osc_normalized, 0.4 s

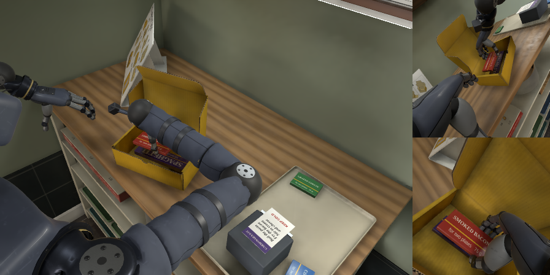R 555 -6 959, -1 0 -100, 100 8 -1, 53, tips 16 15 124, 21 83 125, 4 82 125, -13 81 122, -27 79 109. L 449 248 1024, 12 -13 -98, -63 76 -18, 96, tips 15 24 116, 22 -118 116, 4 -119 118, -12 -119 114, -28 -114 95. Base. Camera -72 -450 1653, 69 31 -66, 44 -90 3

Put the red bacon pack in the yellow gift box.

[0.054, 0.009, -0.113, 0.000, 0.000, 0.000, 0.20, 0.000, 0.000, 0.000, 0.000, 0.000, 0.000, 0.000, 0.000, 0.000, 0.000, 0.000, 0.000, 0.000, 0.000, 0.000, 0.000, 0.000, 0.000, 0.000, 0.000, 0.000, -1.00, 0.000, 0.000, 0.000, 0.000, 0.000, 0.000, 0.000, 0.000, 0.000, 0.000, 0.000, 0.000, 0.000, 0.000, 0.000, 0.000, 0.000, 0.000]
